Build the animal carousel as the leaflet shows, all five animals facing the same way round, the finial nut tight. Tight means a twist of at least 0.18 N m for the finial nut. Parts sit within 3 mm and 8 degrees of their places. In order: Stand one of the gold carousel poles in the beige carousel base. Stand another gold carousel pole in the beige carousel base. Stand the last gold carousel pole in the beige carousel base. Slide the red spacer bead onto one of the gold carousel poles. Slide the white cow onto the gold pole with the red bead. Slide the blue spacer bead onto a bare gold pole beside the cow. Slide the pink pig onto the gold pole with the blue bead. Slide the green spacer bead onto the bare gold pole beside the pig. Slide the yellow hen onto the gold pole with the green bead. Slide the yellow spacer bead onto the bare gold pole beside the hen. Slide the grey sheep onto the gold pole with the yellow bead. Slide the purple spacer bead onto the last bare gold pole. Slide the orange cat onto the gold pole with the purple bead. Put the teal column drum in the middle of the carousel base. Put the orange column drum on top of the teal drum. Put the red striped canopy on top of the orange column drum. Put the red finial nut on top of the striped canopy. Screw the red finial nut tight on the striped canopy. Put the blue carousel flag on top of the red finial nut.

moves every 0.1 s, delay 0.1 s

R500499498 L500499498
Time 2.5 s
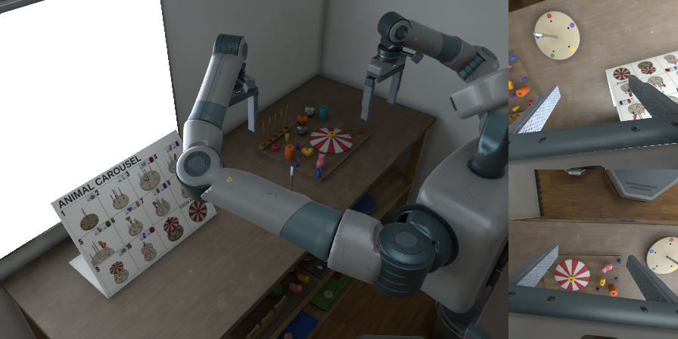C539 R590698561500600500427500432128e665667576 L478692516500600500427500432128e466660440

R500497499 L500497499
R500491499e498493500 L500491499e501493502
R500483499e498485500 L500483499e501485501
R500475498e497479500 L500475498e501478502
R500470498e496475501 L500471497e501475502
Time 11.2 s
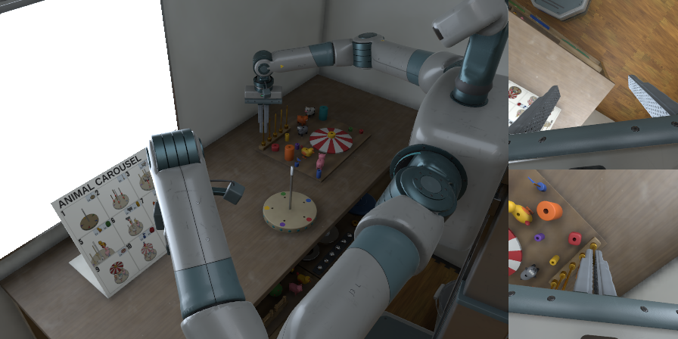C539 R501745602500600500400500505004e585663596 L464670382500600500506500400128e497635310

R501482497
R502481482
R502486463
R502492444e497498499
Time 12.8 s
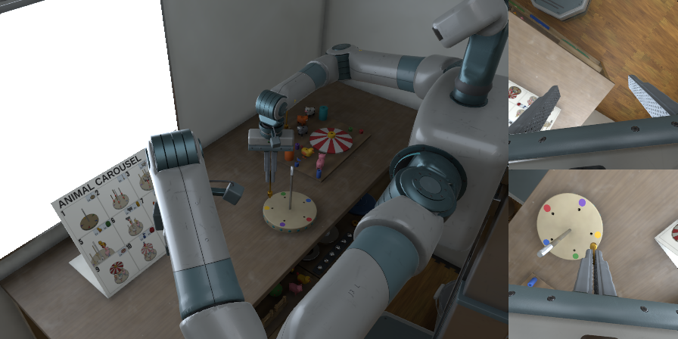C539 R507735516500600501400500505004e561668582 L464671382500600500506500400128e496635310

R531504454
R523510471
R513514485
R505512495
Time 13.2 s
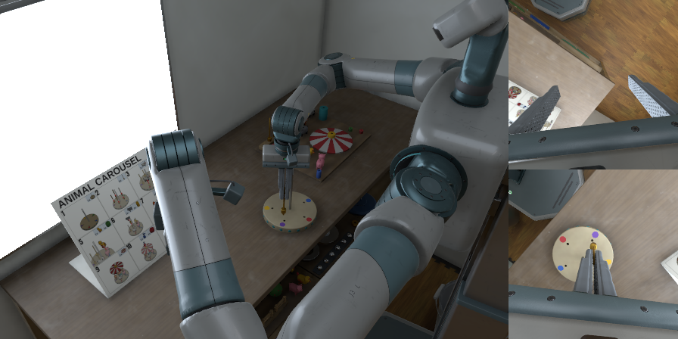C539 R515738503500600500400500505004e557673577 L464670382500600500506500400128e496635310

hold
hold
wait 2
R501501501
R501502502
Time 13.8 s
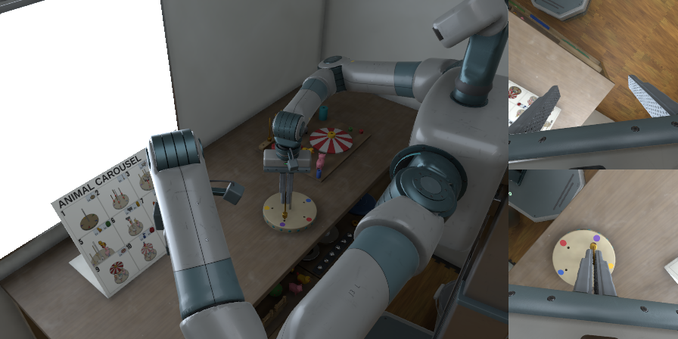C539 R515739503500600500400500505004e557674577 L464670382500600500506500400128e496635310

R501504502
R501505501
R501505500
R501505500
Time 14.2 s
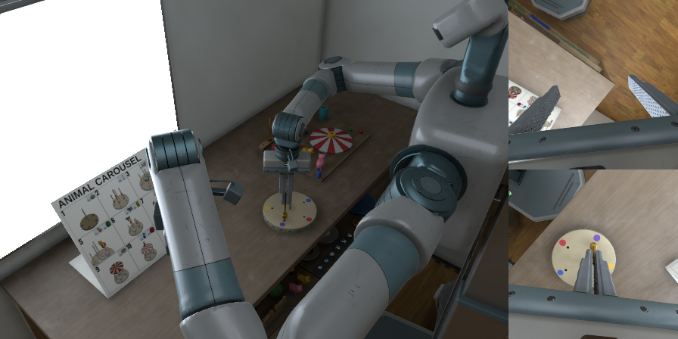C539 R515741503500600500400500504004e558675577 L464670382500600500506500400128e496635310

R501505500
R501505501
R501505500
R501505500
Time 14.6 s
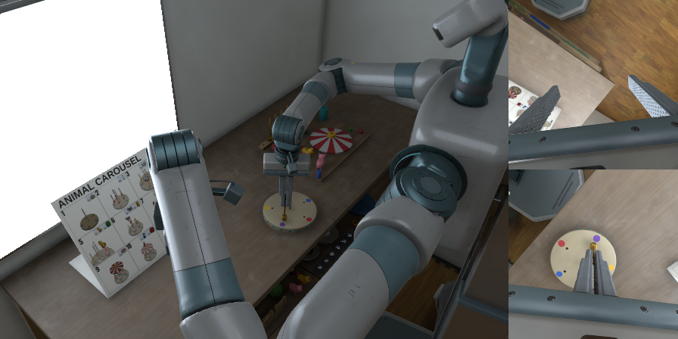C539 R515743503500600500400500505004e558676576 L464670382500600500506500400128e496635310

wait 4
R501500500
R501501500
R501502500
R501502500
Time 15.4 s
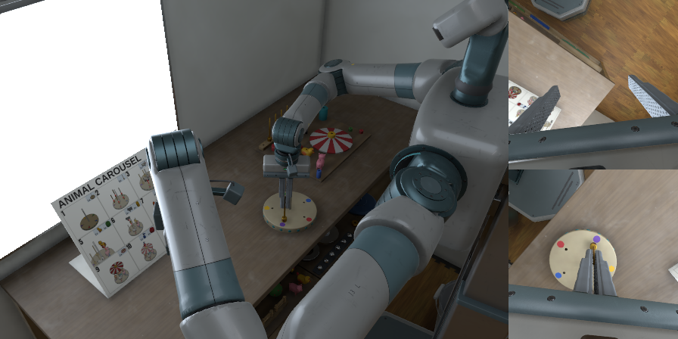C539 R515745503500600500400500505004e558677576 L464670382500600500506500400128e496635310

R501502500
hold
hold
R501499500
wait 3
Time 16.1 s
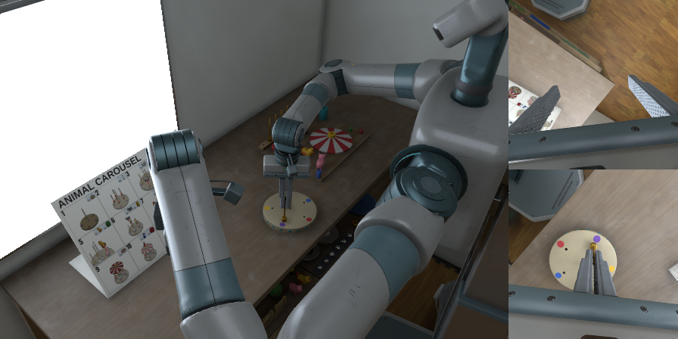C539 R515745503500600500400500505004e559677576 L464670382500600500506500400128e496635310

hold
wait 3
R501499500500500500514
R501499500500500500512
hold
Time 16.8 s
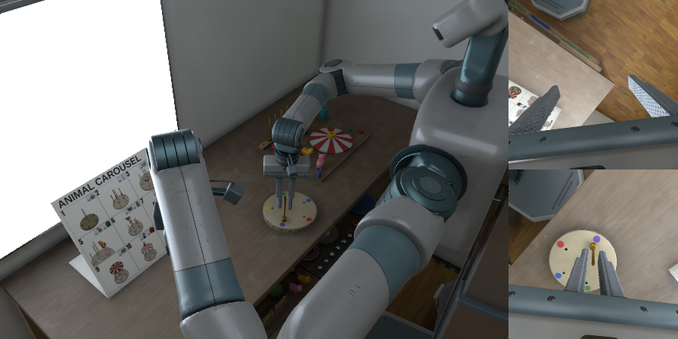C539 R515745503500600500400500504017e558677576 L464670382500600500506500400128e496635310

hold
R502497501
R501488501
R500475500
R500457500
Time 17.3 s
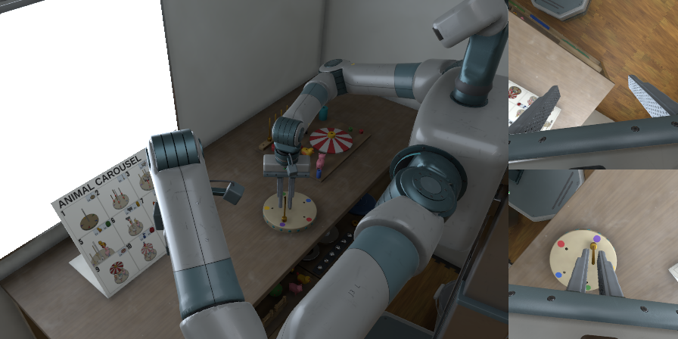C539 R515743504500600500400500505016e558675577 L464670382500600500506500400128e496635310

R497445505
R485448521
R472462538
R467482554
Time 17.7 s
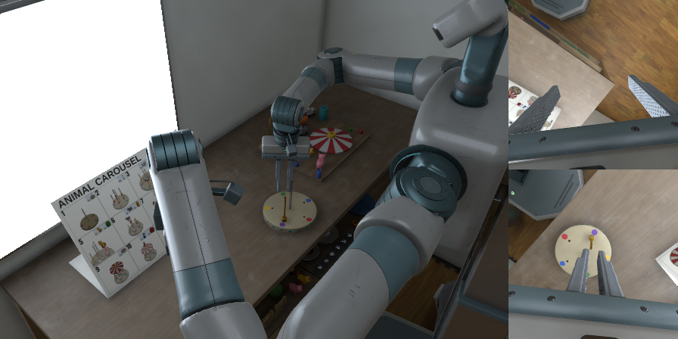C539 R511725507500600500400500504016e557663580 L464670382500600500506500400128e496635310

R471496565
R484505573
R496508578501500501505
R504508580
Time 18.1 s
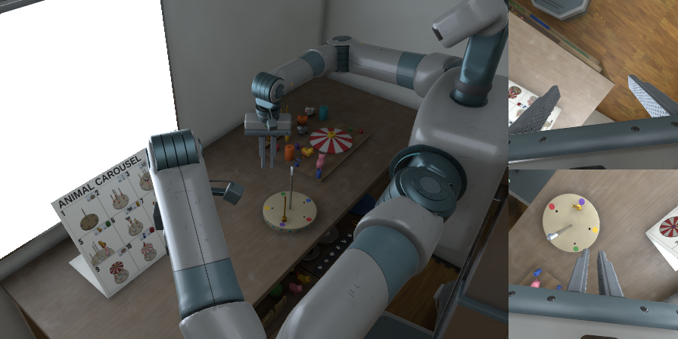C539 R502724531501600500400501504016e568660588 L464670382500600500506500400128e496635310

R506507580
R506506580
R506507579
R507506578
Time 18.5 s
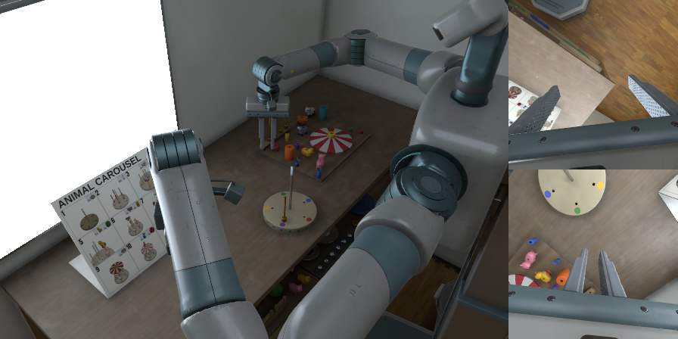C539 R503726560500600500400500504021e582659596 L464670382500600500506500400128e497635310

R508506577500500500505
R507505577
R505504574
R505504566
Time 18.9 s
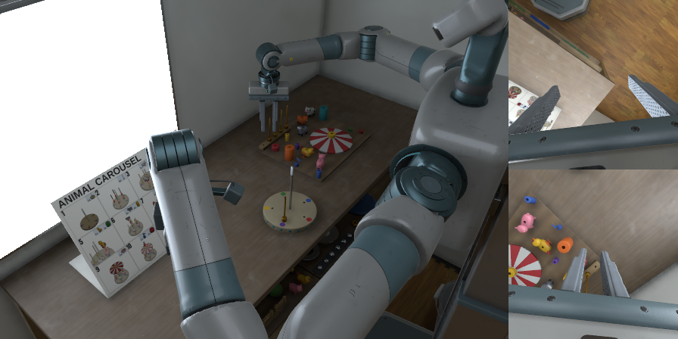C539 R505729588501600499400501504026e590658599 L464670382500600500506500400128e497635310

R504504554
R504503540502500501500
R503502527
R502500515501500501503
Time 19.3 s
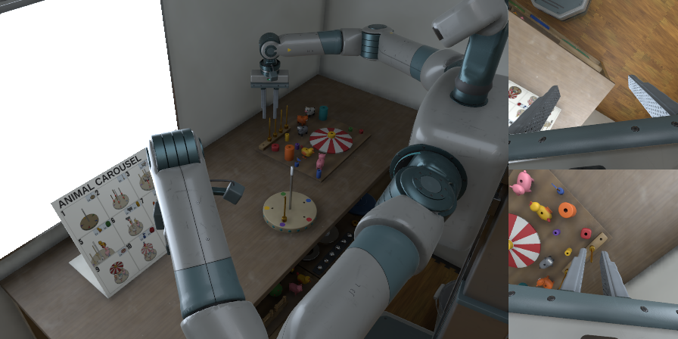C539 R506731606500600499400500504026e591658600 L464670382500600500506500400128e496635310

hold
hold
R501499499501500500495
hold
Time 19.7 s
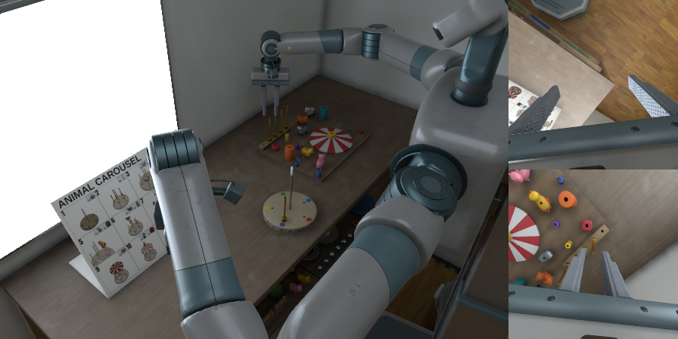C539 R507731609500600500400500504029e591658600 L464670382500600500506500400128e496635310

hold
R501499500
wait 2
R501508500
R501517500
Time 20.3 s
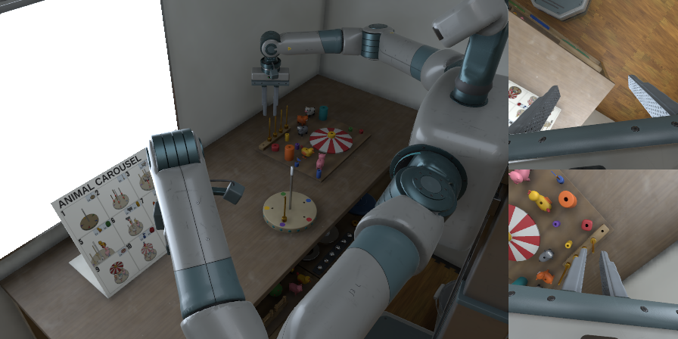C539 R507731609500600501400500504024e591658599 L464670382500600500506500400128e496635310

R501526500
R501529501
R502526501
R501519501
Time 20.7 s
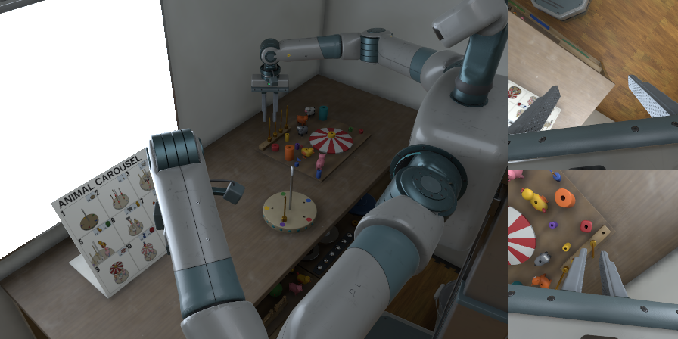C539 R506740609500600500400500504024e591662598 L464670382500600500506500400128e496635310

R501510499
R501504499500500500476
hold
hold
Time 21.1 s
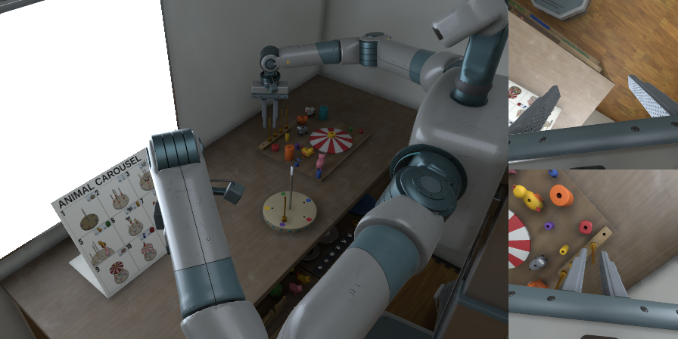C539 R507744609500600500400500504011e590664598 L464670382500600500506500400128e496635310

R501499500
R501498500
R501491500
R500483498
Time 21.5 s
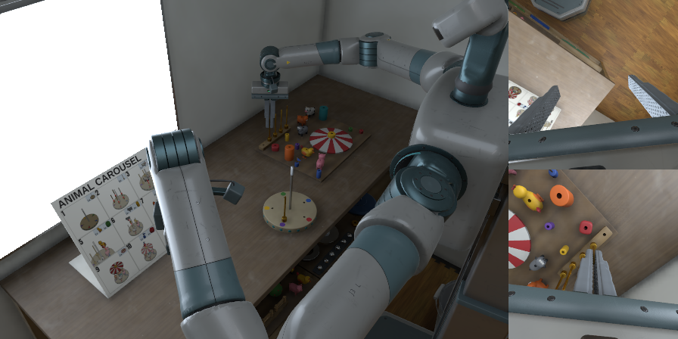C539 R507744609500600500400500504004e590664598 L464670382500600500506500400128e496635310

R496483488500501501500
R491488473500502500500
R488494455500503500500e486498496
R488495441500504500500
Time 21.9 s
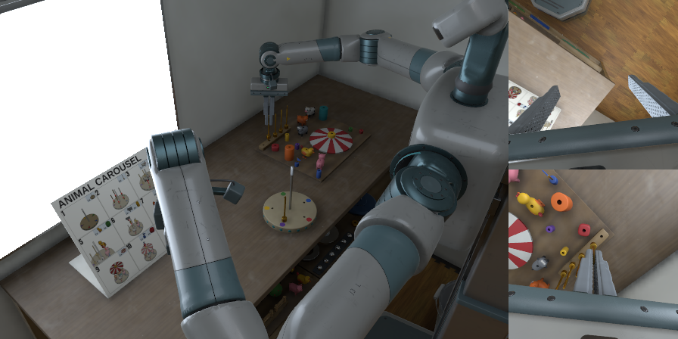C539 R504739603500600501400500506004e588662598 L464670382500600500506500400128e496635310

R503496436499504500500
R520496436499505500500
R536496439499505500500
R543496442499505500500
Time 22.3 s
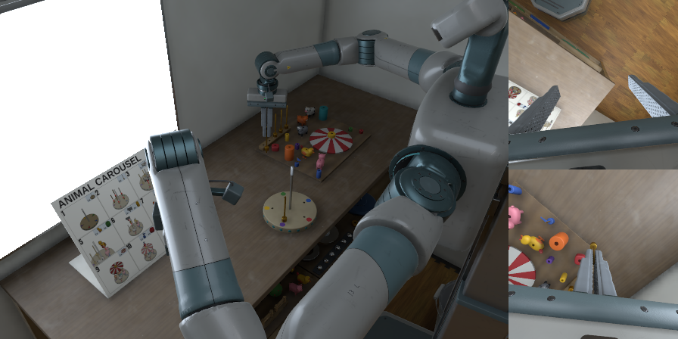C539 R506738581500600501401500511004e591662598 L464671382500600500506500400128e496635310

R546497443498504499500
R547498444498505499500
R546497443499505499500
R547497442499505499500
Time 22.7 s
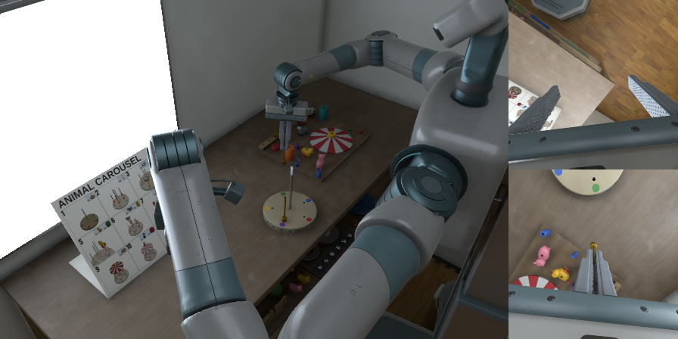C539 R522737560499600501402499517004e598664600 L464670382500600500506500400128e496635310

R546496442499504499500
R544496442499505499500
R535496439499505499500e479511491
R522496435499505499500
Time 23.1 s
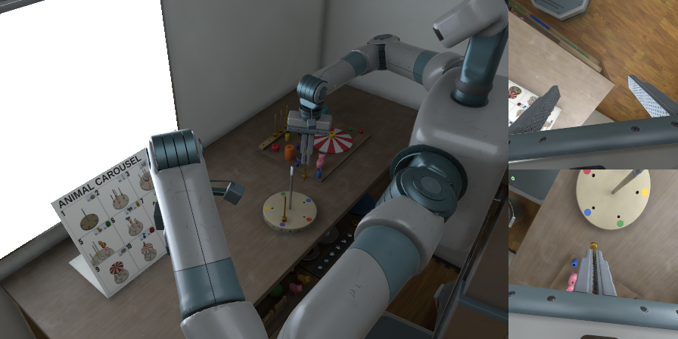C539 R538735539500600501403499523004e596668599 L464670382500600500506500400128e496635310

R501496435499504499500
R483497439500504499500
R474501448500503500500
R476505459
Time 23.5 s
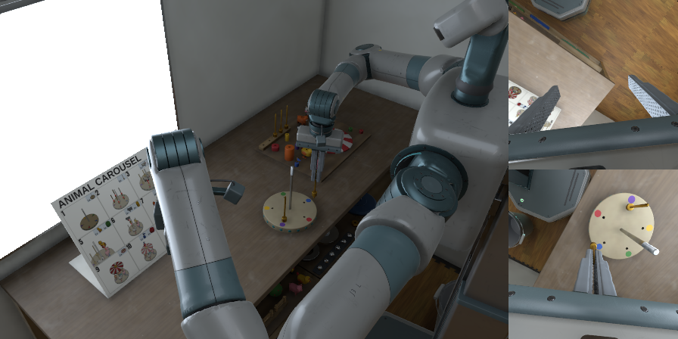C539 R537734517501600501404500528004e575674588 L464670382500600500506500400128e496635310

R485510474499501501500
R493513486499501501500
R498510495
hold
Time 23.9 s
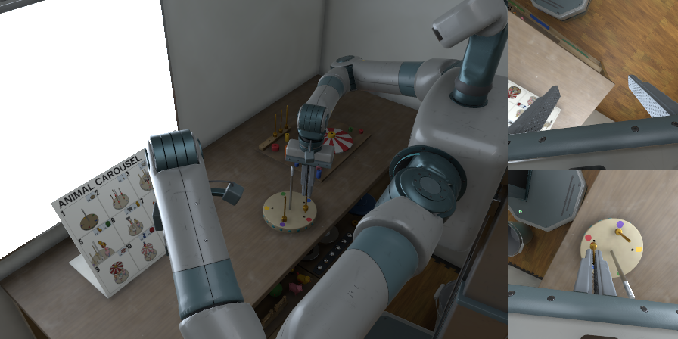C539 R531738507500600500405500530004e568678583 L464670382500600500506500400128e496635311

hold
hold
R501500501
R501501501
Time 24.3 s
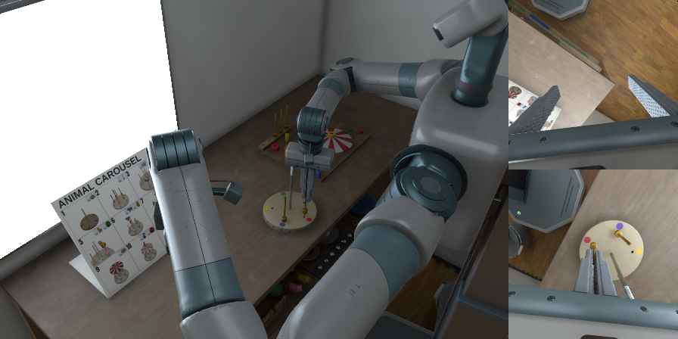C539 R531739507500600500405500530004e569679583 L464670382500600500506500400128e496635310

R501503501
R501505501
R501505501
R501506500
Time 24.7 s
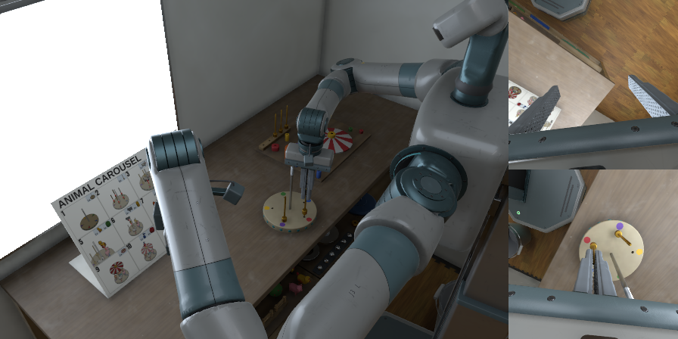C539 R531740507500600500405500530004e569679583 L464670382500600500506500400128e496635310

R501506500
R501506500
R501505500
R501506500
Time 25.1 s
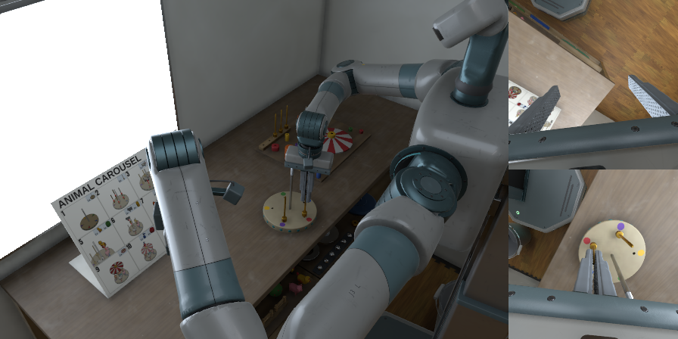C539 R531743507500600500405500530004e570681583 L464670382500600500506500400128e496635310

R501506500
hold
R501499500
hold
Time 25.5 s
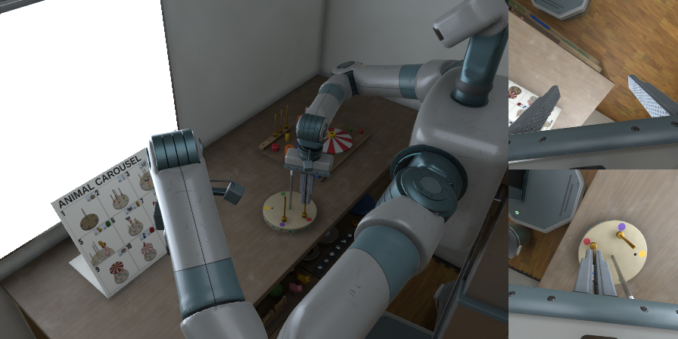C539 R531744507500600500405500530004e570681582 L464670382500600500506500400128e496635310

hold
hold
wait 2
R500499500500500500514
R500499500500500500512
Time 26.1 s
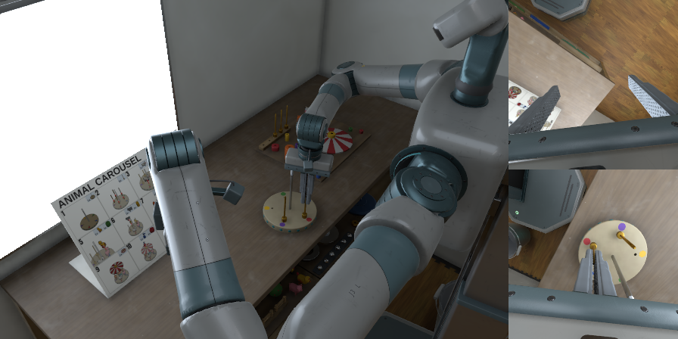C539 R531744507500600500405500530004e570681582 L464670382500600500506500400128e496635310

R501499500
hold
hold
R503493504
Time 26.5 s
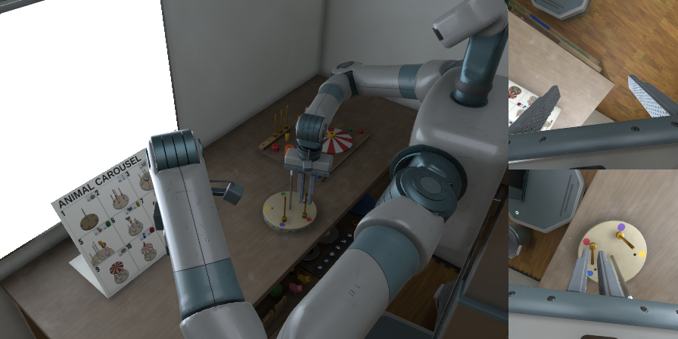C539 R531744507500600500405500530016e570681582 L464670382500600500506500400128e496635310

R505485509
R510481525
R516484544
R523488561
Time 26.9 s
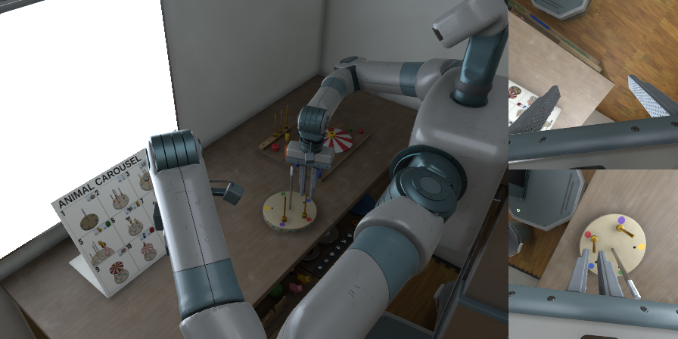C539 R534739515500600500405500530016e576677588 L464671382500600500506500400128e496635310

R526488569
R526488571
R523489571
R517491572
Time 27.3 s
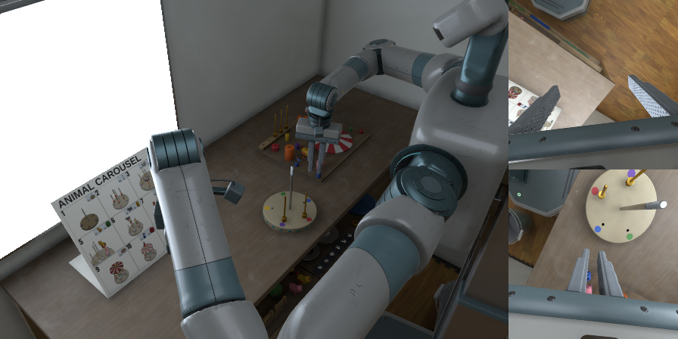C539 R542735540500600500405500530016e602668600 L464670382500600500506500400128e496635310

R511491574500500500505e556473513
R502490574
R493489574
R482490572
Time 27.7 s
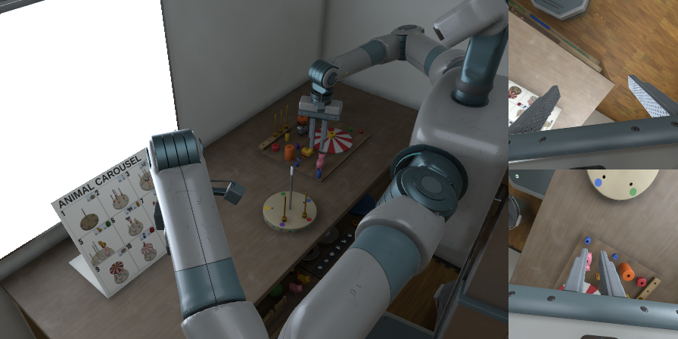C539 R543732567500600499405500530021e620659604 L464670382500600500506500400128e496635310

R474491570
R466491567
R460490564
R456491561502500500505
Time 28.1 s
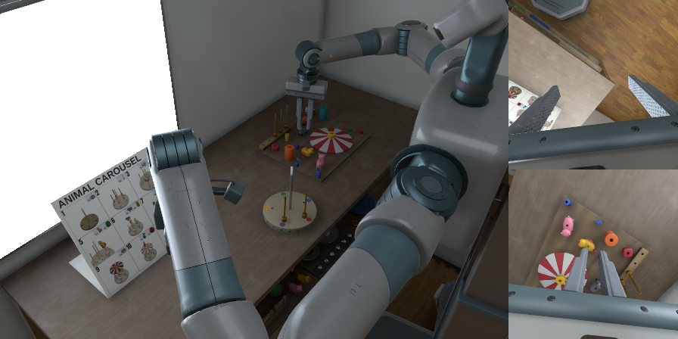C539 R532728592501600499405501530021e616657604 L464670382500600500506500400128e496635310

R454493558502500501503
R457496552
R463498544
R474505531
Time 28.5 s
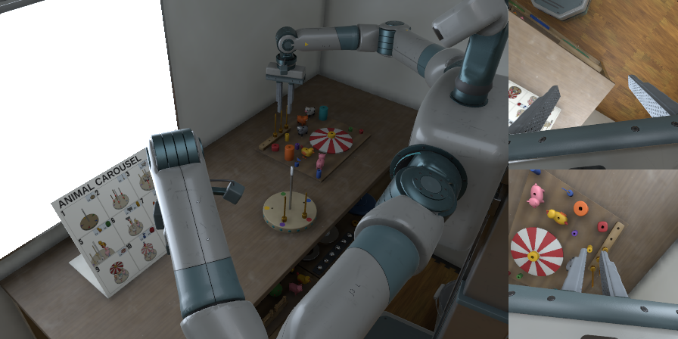C539 R516727611500600499405501530024e601657602 L464670382500600500506500400128e496635310

R485512517
R494513507
hold
hold
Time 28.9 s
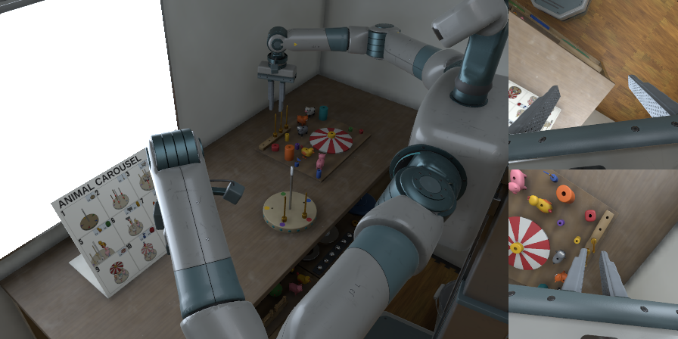C539 R513731616500600500405500530024e597658601 L464670382500600500506500400128e496635310

hold
hold
hold
R501508499
R501517499
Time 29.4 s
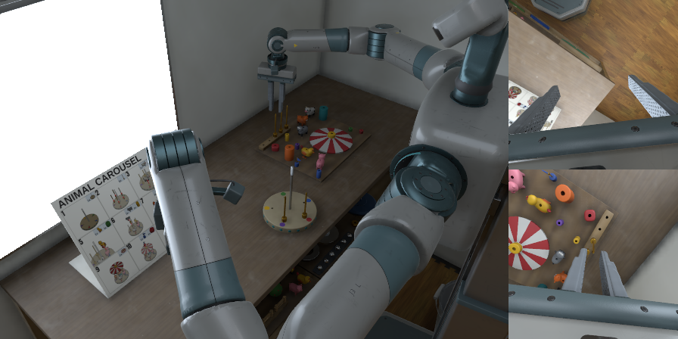C539 R512731616500600500405500530024e597659601 L464670382500600500506500400128e496635310

R501525499
R501527500
R502525500
R501519500500500500500
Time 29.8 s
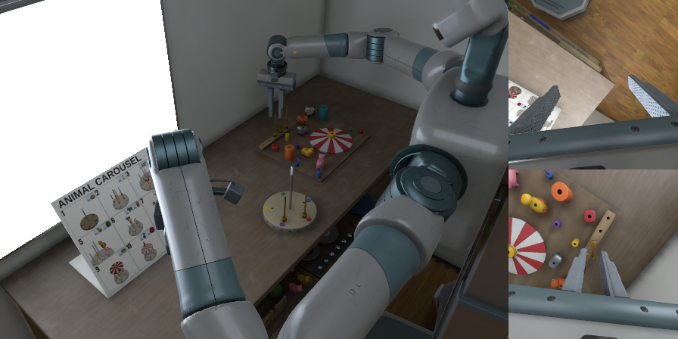C539 R512740616500600500405500530024e596663600 L464670382500600500506500400128e496635310

R501511500
R501504500500500500476
hold
hold
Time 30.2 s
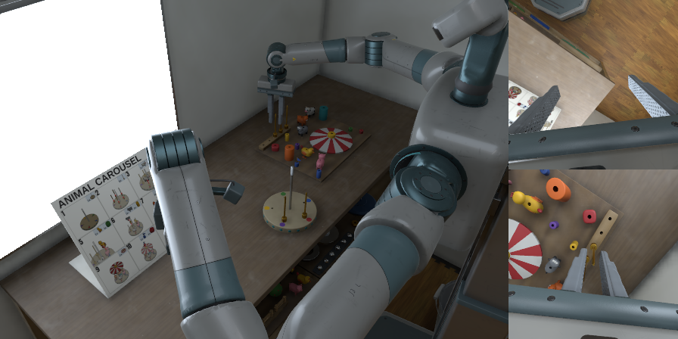C539 R512744616500600500405500530006e595664599 L464670382500600500506500400128e496635310

hold
R501498500
R501490500e497493501
R500482499
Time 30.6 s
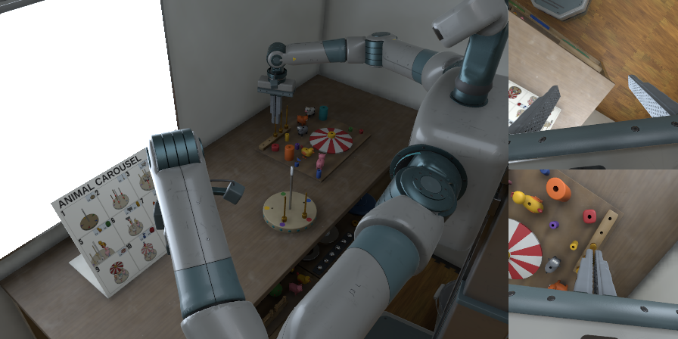C539 R512743616500600500405500530004e595664600 L464670382500600500506500400128e496635310

R500477489
R500478474
R499484453
R497491437
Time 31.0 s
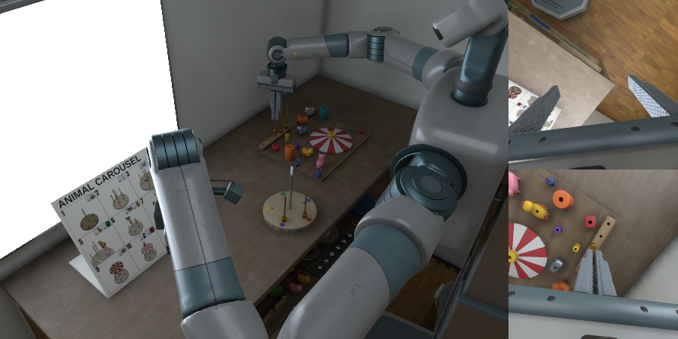C539 R512736608500600501405500530004e597660601 L464670382500600500506500400128e496635310

R495497427
R495500423
R495499421
R496498420
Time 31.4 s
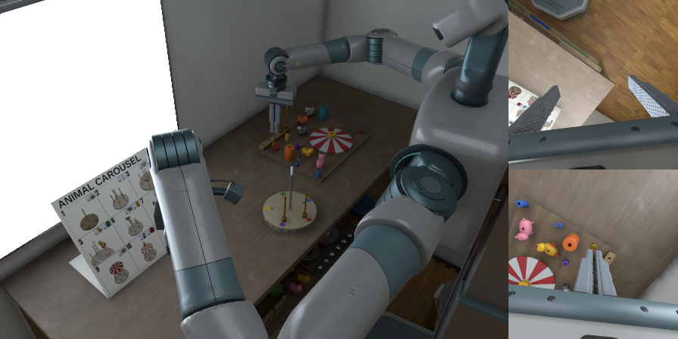C539 R510735581500600501405500530004e593662599 L464670382500600500506500400128e496635310

R496496421
R496496422
R496497424
R497499424e460508480
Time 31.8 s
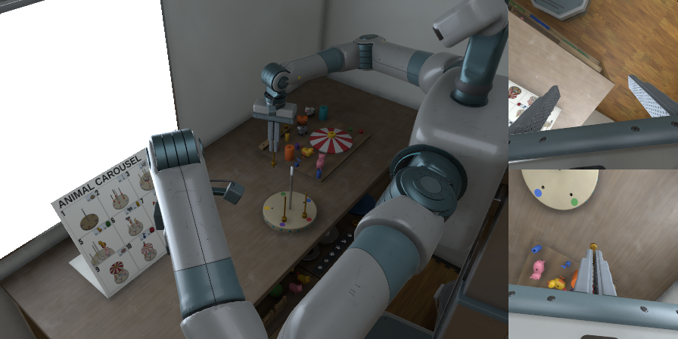C539 R508734553500600501405500530004e582666594 L464670382500600500506500400128e496635310

R497499424
R497498426
R498500435
R499505447
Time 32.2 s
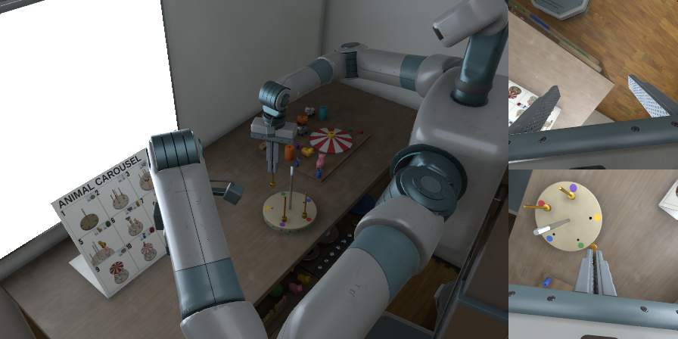C539 R507734526500600501405500530004e567669586 L464670382500600500506500400128e496635310

R499511467
R500515483
R501511494
hold
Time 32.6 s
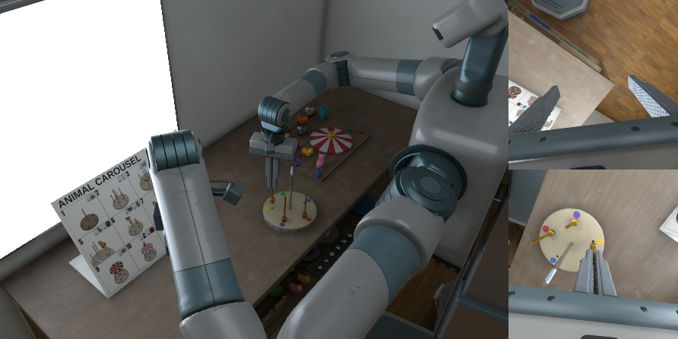C539 R506738517500600500405500530004e562673581 L464670382500600500506500400128e496635310

R501501500
hold
hold
hold
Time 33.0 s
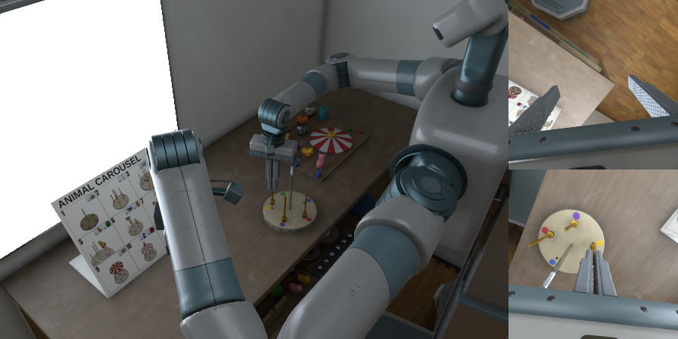C539 R506739517500600500405500530004e562673581 L464670382500600500506500400128e496635310

R501501500
R502503500
R502505500
R502505500
R501504500
